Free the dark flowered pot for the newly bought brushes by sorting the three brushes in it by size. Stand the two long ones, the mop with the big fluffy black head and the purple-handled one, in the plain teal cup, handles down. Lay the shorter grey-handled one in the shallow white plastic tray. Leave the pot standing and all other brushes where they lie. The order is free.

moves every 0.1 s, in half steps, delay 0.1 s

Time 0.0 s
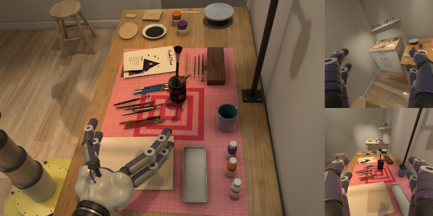C550 R456671366526513596597494475202t529383735i529616735m471616735r471384735e346735261 L276615652587514548539541417202t529617735i529383734m471383734r471617734e183718602

hold
R500496500e504502507 L500494500
R500484500e509500517 L500482500e490480497
R500466500e514488523 L500468500e487464496
R500454500e517476520 L498454499e488452499
R500450500e518468516 L500450500e489446503
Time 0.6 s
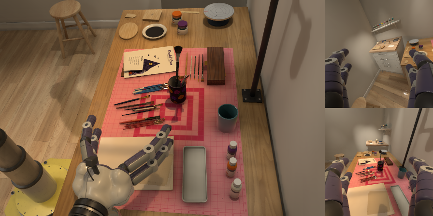C550 R455665366526513596597494475202t529383735i529616735m471616735r471384735e348734265 L276609652587514548539541417202t529617735i529383734m471383734r471617734e182714601

R500452500e515466513 L500454500e491450502
R500460500e510466509 L500460500e494460498
R501462502e505470510 L500462500e497464497
R502464501e505470512 L500464500e497464497
R500462500e505470512 L500462500e497464495
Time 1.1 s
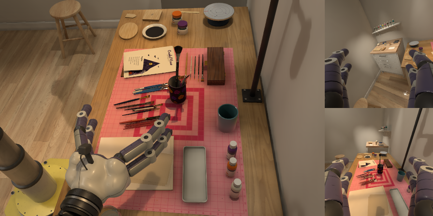C550 R456654366526513596597494475202t529383735i529616735m471616735r471384735e351726268 L276598652586515548539541417202t529617735i529383734m471383734r471617734e179701602

R498472499e498474514 L500472500e498472491
R500486500e499488512 L500488500e500488492
hold
hold
hold
